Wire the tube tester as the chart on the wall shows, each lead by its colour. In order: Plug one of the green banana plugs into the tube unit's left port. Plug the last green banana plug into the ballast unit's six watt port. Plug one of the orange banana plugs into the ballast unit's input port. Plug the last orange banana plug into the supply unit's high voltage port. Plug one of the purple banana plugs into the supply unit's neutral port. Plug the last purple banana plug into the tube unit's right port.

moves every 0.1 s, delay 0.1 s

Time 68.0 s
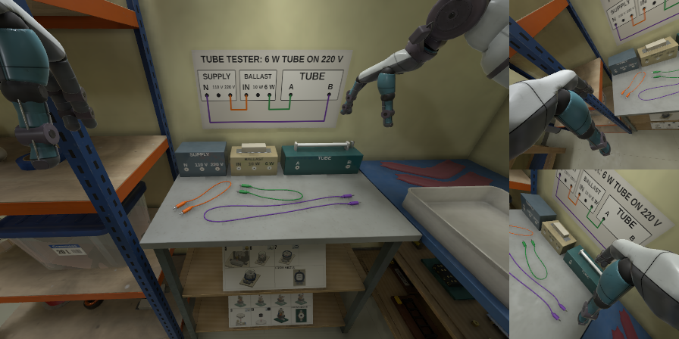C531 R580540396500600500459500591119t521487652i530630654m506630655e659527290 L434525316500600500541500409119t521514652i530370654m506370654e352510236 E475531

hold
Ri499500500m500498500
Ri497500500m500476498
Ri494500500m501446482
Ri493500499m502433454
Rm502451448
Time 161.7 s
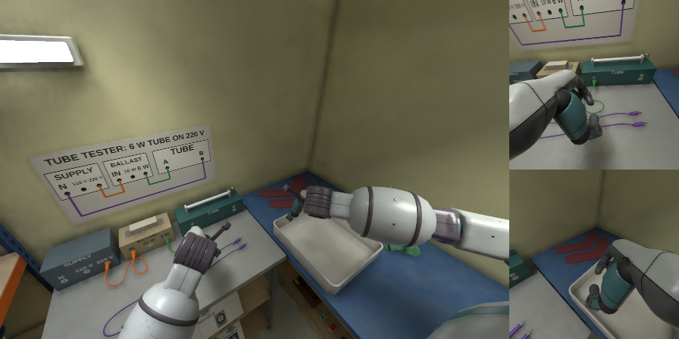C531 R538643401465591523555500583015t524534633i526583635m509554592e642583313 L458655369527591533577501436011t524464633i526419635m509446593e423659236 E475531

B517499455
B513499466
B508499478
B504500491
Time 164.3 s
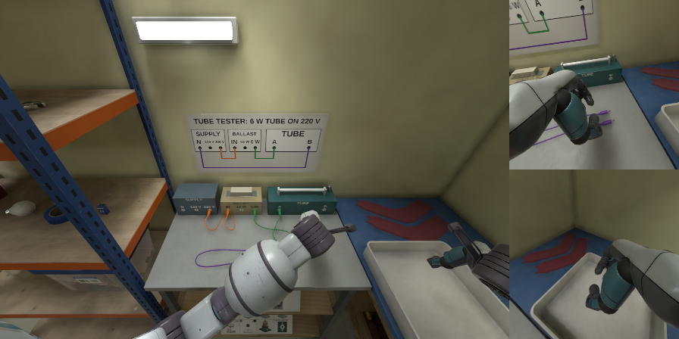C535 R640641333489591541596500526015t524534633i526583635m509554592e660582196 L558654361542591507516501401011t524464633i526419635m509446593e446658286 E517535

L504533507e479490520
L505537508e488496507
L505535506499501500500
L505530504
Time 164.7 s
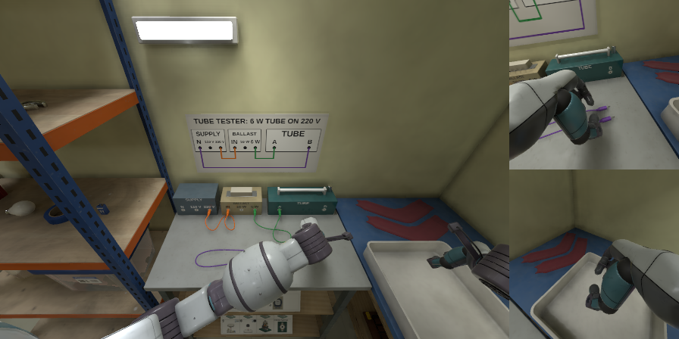C535 R640642333489591541596500526015t524534633i526583635m509554592e660582195 L560667364541591507516501401011t524464633i526419635m509446593e439654293 E517535

L503527503
L502522503
L501513502
hold
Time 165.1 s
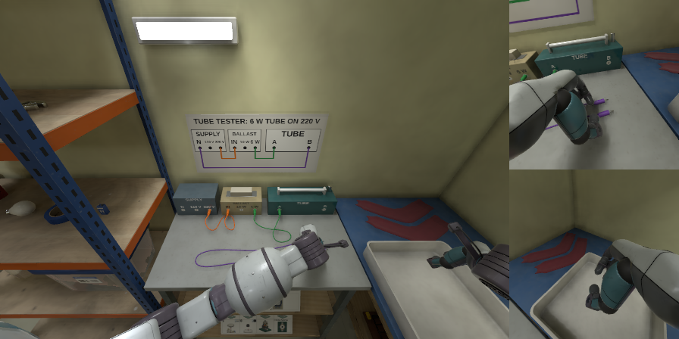C535 R640641333489591541596500526015t524534633i526583635m509554592e660582196 L562679366541591506515500401011t524464633i526419635m509446593e439656291 E517535

hold
hold
L508503500e505499503
L516506501500500499500
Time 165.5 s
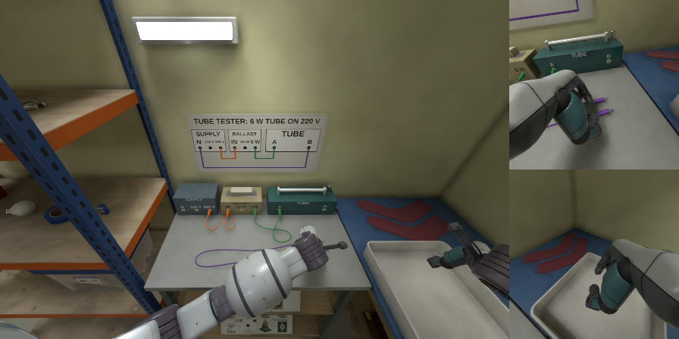C535 R640641333489591541596500526015t524534633i526583635m509554592e660582196 L562680366541591506515500401011t524464633i526419635m509446593e439656290 E517535

L514508501
L507508500
L502506500
L501504499
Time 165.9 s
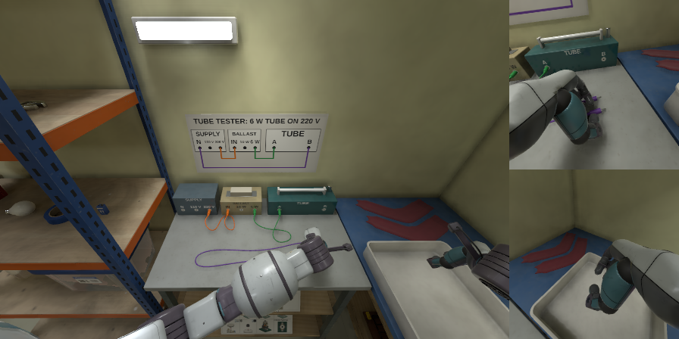C535 R640642333489591541596500526015t524534633i526583635m509554592e660582196 L567684366542591506515500401011t524464633i526419635m509446593e443656290 E517535

L501502496
L502502493
L501502492
L501503492
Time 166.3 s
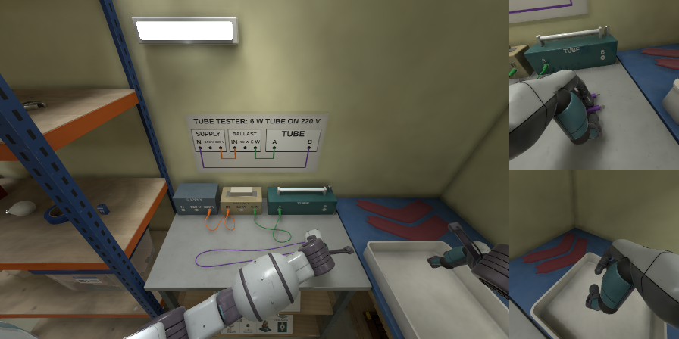C535 R640641333489591541596500526015t524534633i526583635m509554592e660582196 L568685364542590506515500401011t524464633i526419635m509446593e444656289 E517535

L500504494
L500504497
L500503499
L501503499
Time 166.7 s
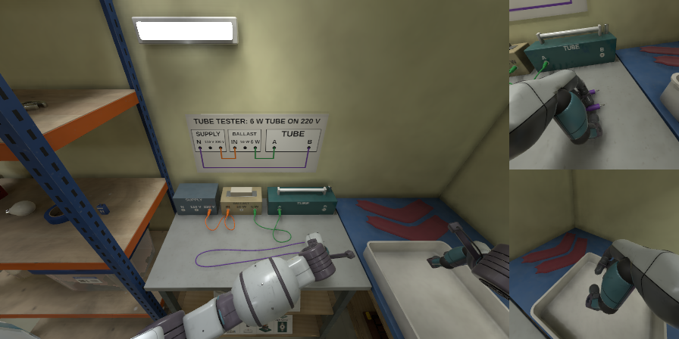C535 R640641333489591541596500526015t524534633i526583635m509554592e660582196 L568686362542590506515500401011t524464633i526419635m509446593e443657287 E517535

hold
L500501500
Lt500499500i500502500
Lt500496500i500505500
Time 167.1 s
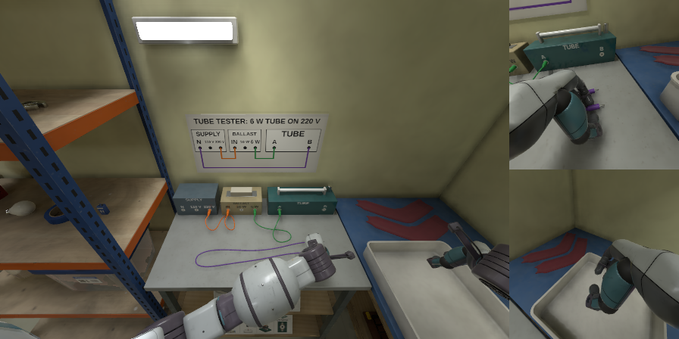C535 R640641333489591541596500526015t524534633i526583635m509554592e660582196 L568687362542590506515500401011t525464633i526419635m509446593e443658287 E517535

hold
Li500505500
Li500505500
Lt499498500i500505500
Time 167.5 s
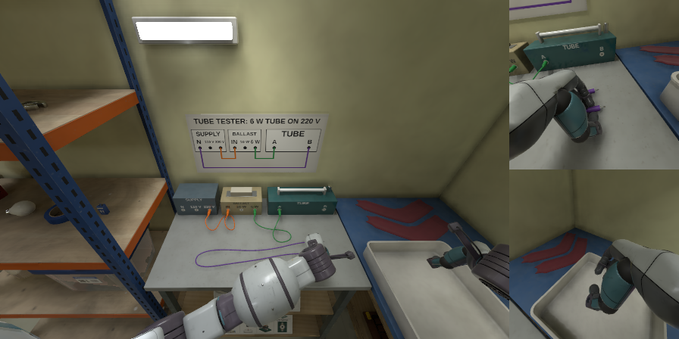C535 R640641333489591541596500526015t524534633i526583635m509554592e660582196 L568687362542590506515500401005t525460633i526424635m509446593e443658287 E517535

Li500505500
Lt499497500i500505500
Lt500496501i501505500
Lt499500500i500501499
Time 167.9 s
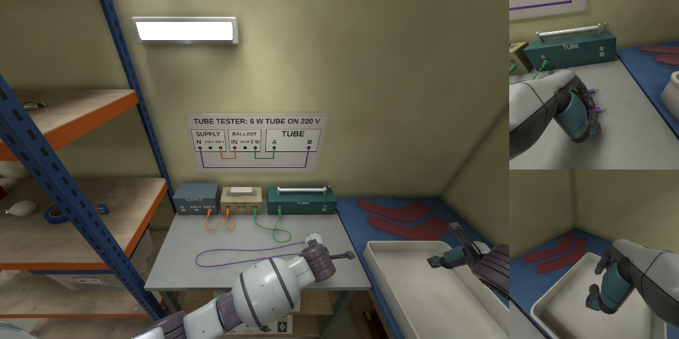C535 R640641333489591541596500526015t524534633i526583635m509554592e660582196 L568687362542590506515500401001t524459633i527430636m509446593e443658287 E517535

Lt500498499i500502498m500500498
Lt500496498i501504497m500501496
hold
Lt500495498i501506497m500500496
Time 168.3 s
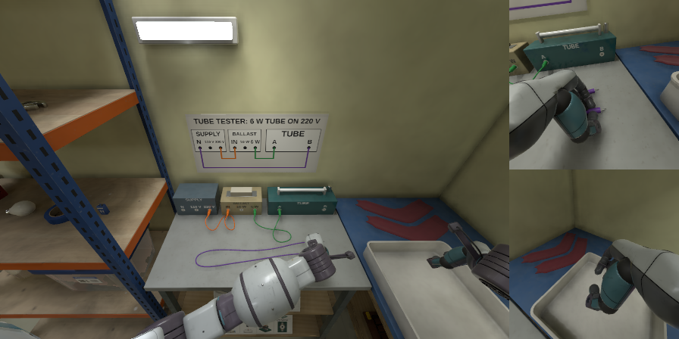C535 R640641333489591541596500526015t524534633i526583635m509554592e660582196 L568687362542590506515500401000t525458632i527430635m509446590e443658287 E517535

Lm500500496
Lt500496499i500505498m500500496
Li500504499m500500496
L499497500i501504498m500500496
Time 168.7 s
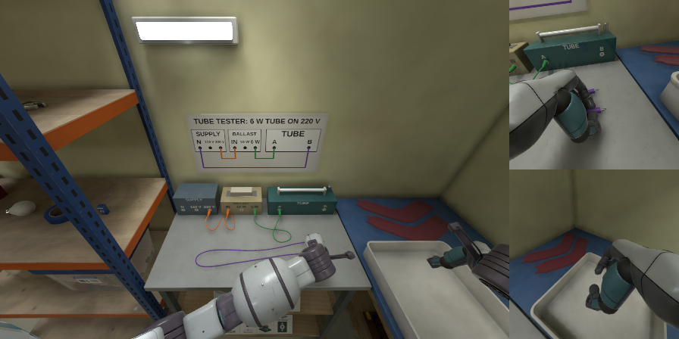C535 R640641333489591541596500526015t524534633i526583635m509554592e660582196 L568687362542590506515500401000t525458633i527431635m509446585e443658287 E517535

L498490501t500495498i501505497m500500496e498498505
L493480501500499500500t501496498i501503498m500500496e495497506
L484472500500497500500t500498499i500502499m500499498e492498504
L474470499500494500500m500499500e487499500
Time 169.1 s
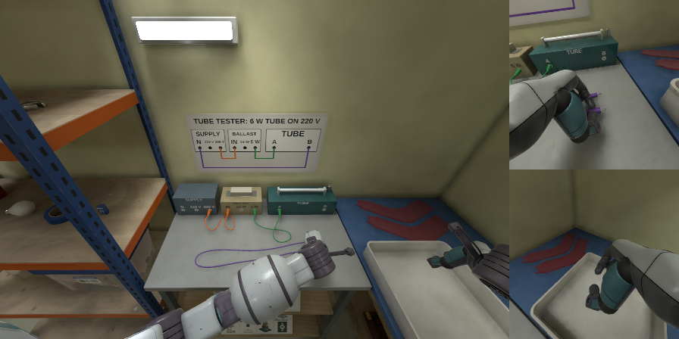C535 R640641333489591541596500526015t524534633i526583635m509554592e660582195 L565681362542590507516500401000t524458633i527431635m509446580e442657288 E517535

L464474499500492501500t500497499i500503499e482501496
L457478500500491501500t501496499e478501494
L452482501499489501500t501495498i501504498m500500499e475501492
L449484503499488500500i501505498m500499499e475501491
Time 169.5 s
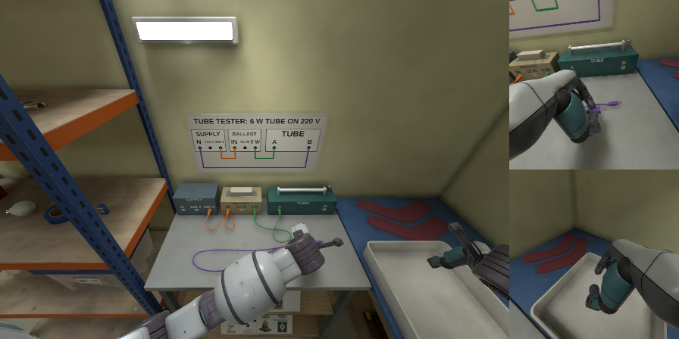C535 R640642333489591541596500526015t524534633i526583635m509554592e660582196 L549670362541590512528500404000t524458633i527430636m509445581e434657287 E517535

L447489505500487501500t501495498m500499498e474501490
L446495507500486501500e475500489
L446496510500485501500t501494498i501506498e476499490
L446497511500484501500i501506497e478498490
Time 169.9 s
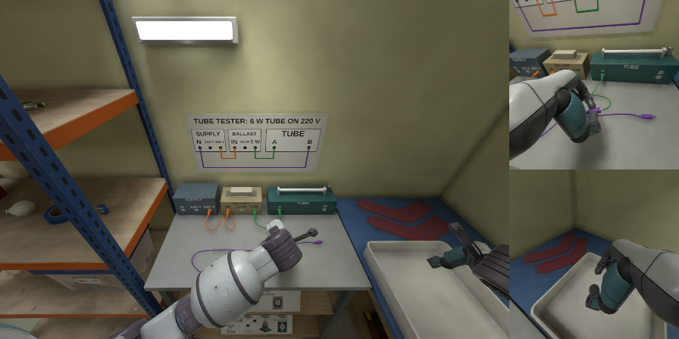C535 R640641333489591541596500526015t524534633i526583635m509554592e660582196 L526665365538590520547500412000t524458633i527431636m509444579e423657282 E517535

L447498510499484501500e481499490
L448498511499484501500e483499491
L447501511499483501500e484499491
L447502513500483502500e485498492
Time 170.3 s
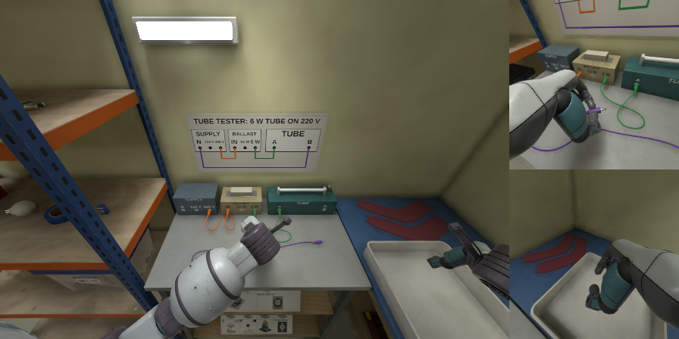C535 R640641333489591541596500526015t524534633i526583635m509554592e660582195 L503664370533591527566499425000t525458633i527431636m509444579e413657278 E517535

L447501513500483502500e486498493
L448500514500482501500e488498495
L448501516500482501500e490498496
L448502517499483501500e491497498
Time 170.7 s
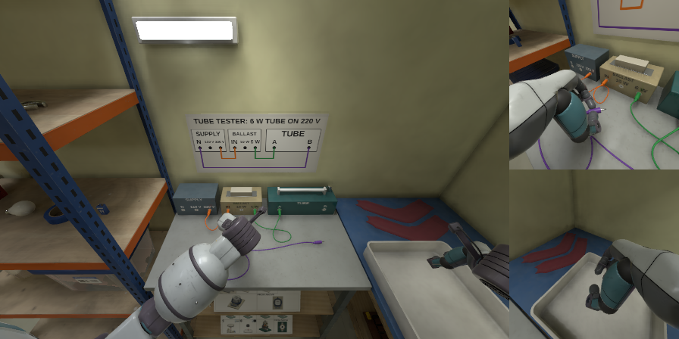C535 R640641333489591541596500526015t524534633i526583635m509554592e660582196 L480664376524591534583499444000t525458633i527431636m509444579e407656274 E517535

L449504517499483501500e492497499
L449505516500483501500e493498499
L449504516500484502500e492497500
L449504515500485501500e492497501
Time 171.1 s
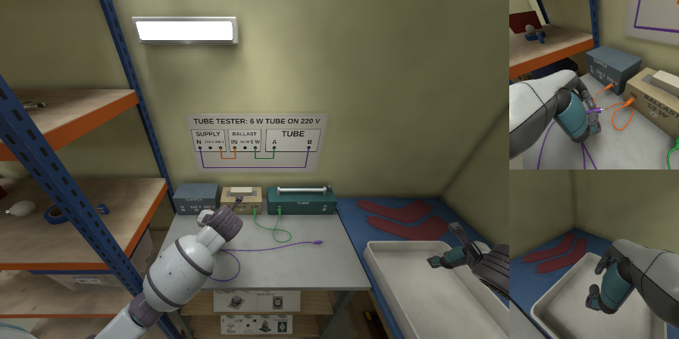C535 R640641333489591541596500526015t524534633i526583635m509554592e660582195 L458665384515591538594499466000t525458633i527431636m509444579e403655273 E517535

L450504516500485501500e494496502
L451507515499486501500e494497502
L451506515500487501500e493496503
L452509515500488501500i501504498e492496503
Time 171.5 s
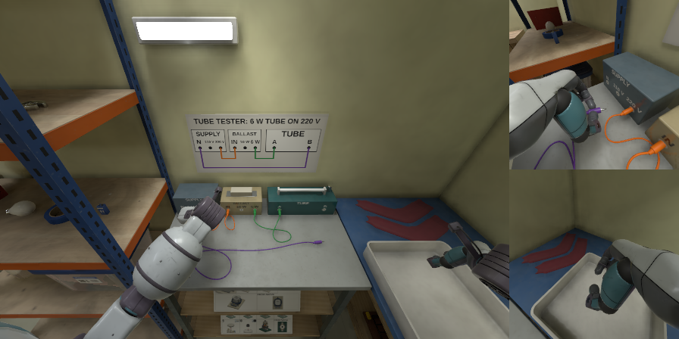C535 R640641333489591541596500526015t524534633i526583635m509554592e660582196 L436667391506591540599499486000t525458633i527431636m509444579e400653274 E517535

L454509518500489501500e494495506
L458511520500490501500t501493497i501505498e496495509
L466515521500492501500e499496510
L477516520500495500500e502497510
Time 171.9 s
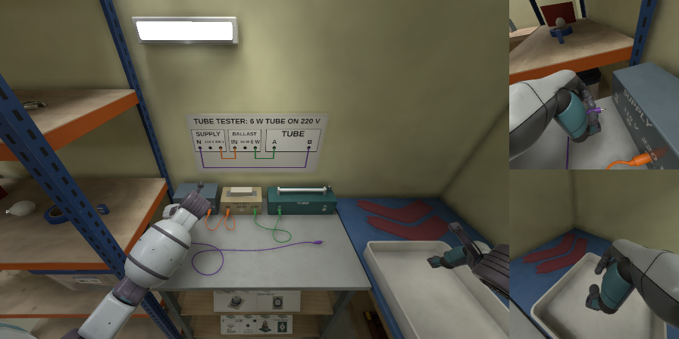C535 R640641333489591541596500526015t524534633i526583635m509554592e660582196 L416672399499592540600500502000t525457633i528431636m509444579e397651276 E517535

L488514518501497500500e504498510
L495512512
L499506506
L500500502t501495498i501505498
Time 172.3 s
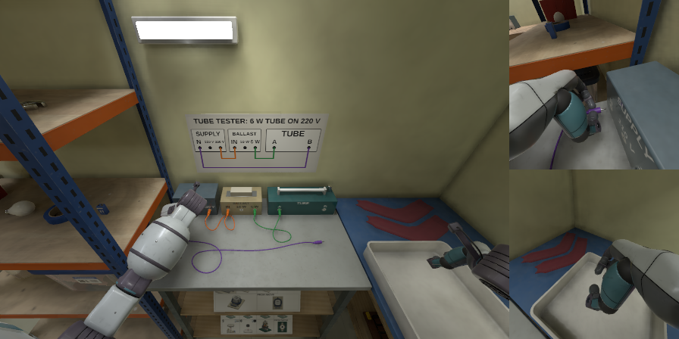C535 R640641333489591541596500526015t524534633i526583635m509554592e660582195 L411678405498592540600500506000t525457633i527431636m509444579e398650280 E517535

Lt501496498i500503498
Lt501497499i500502499m500501502
Lm500501503
Lm500501504
